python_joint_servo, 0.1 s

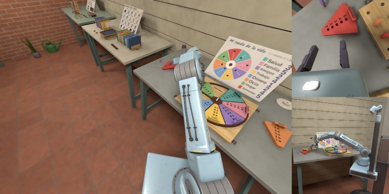R joints -18 59 -39 61 69 54 92, 842 77 951, 64 36 -68, 48 -88 -1, 58. Torso joints 463. Base. Camera 16 198 1447, 64 11 -76, 16 -99 0
arm.servo_j([-0.306, 1.023, -0.677, 1.073, 1.207, 0.935, 1.605])
arm.gripper.move(0.058)
torso.move(0.463)
base.move(0.000, 0.000, 0.000)

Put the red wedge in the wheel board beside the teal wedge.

arm.servo_j([-0.361, 1.154, -0.842, 0.880, 1.208, 0.858, 1.971])
